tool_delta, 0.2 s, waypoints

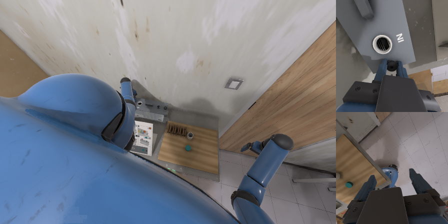R 516 720 180, 0 100 0, 79 0 -62, 94. L -314 784 661, 1 100 -1, -69 0 -72, 29. Base. Head 38 55. Camera 936, 0 82 57, 100 0 0

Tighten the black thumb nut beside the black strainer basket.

R500500500 L500500499500500499516 B500500500
